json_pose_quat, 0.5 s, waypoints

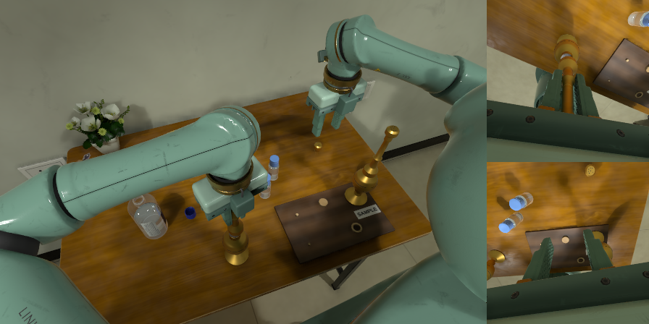R 535 -165 201, 1 0 -100, 6 -100 0, 44. L 407 114 202, 0 0 -100, 16 -99 0, 18. Camera 169 181 678, 57 -22 -79, -38 -92 -2
{"right": {"position": [0.535, -0.165, 0.201], "rotation": [0.000, -1.000, -0.031, -0.003], "gripper": 0.044}, "left": {"position": [0.407, 0.114, 0.202], "rotation": [0.000, -0.997, -0.082, -0.002], "gripper": 0.018}}

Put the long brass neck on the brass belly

{"right": {"position": [0.536, -0.165, 0.201]}, "left": {"position": [0.408, 0.115, 0.193], "rotation": [0.000, -0.997, -0.082, -0.003], "gripper": 0.000}}
